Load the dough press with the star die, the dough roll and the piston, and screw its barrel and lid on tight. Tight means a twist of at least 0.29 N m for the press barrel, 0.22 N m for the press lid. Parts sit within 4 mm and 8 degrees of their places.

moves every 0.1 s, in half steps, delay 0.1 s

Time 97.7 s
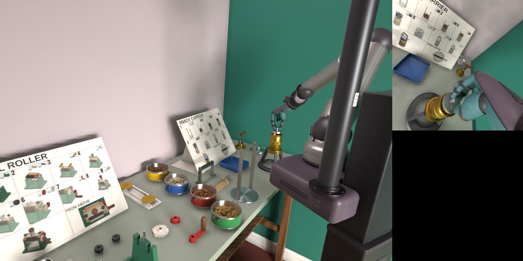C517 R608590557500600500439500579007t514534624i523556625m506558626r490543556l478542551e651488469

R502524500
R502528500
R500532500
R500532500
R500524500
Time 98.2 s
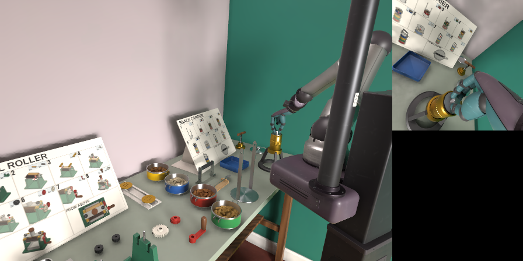C517 R608595557500600500439500579007t514534624i523556625m506558626r489543556l478542551e653491472

hold
R500506498
hold
Rt500510497i500497499m500493496
hold
Rt500505499i500499500m500496499
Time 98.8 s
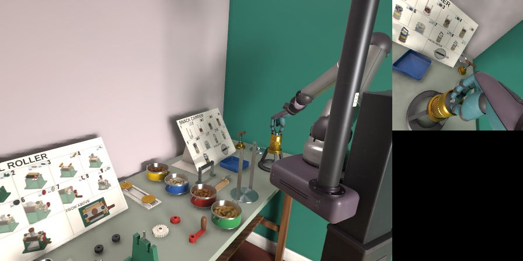C517 R608597557500600500439500579007t514534624i524556625m506557626r489543556l478542551e653491472

R500502500t499500500i499500500m500500501
R502500500t500498500i499502500m500502500
R500498502t500496500i500504500m500504500
Rt500495500i500507500m500507499r500499502l500499501
R500500500t501497500m500505499r500499504l500500503
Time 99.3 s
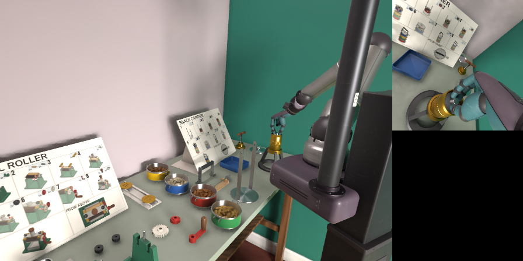C517 R608596557500600500439500579012t514532625i523558625m506560626r489543556l478542551e653491472

R502494500t501499500l500499504
R504480499t501501500m501503500r500499506l501497504
R501468506l501498505
R496462517m500499500r500499505
R484466540m500499500r500500502
